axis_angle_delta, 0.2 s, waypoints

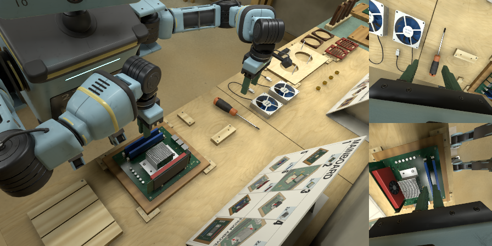R 365 30 116, 0 0 -100, -100 -2 0, 12. L 435 428 132, 0 0 -100, 14 -99 0, 59. Base. Camera 779 -249 721, -45 49 -75, 66 74 8

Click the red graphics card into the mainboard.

right position: -0.8 -2.1 2.0; rotation: -0.26 0.97 0.01 0.1; gripper: 5.0
left position: 0.0 0.0 0.0
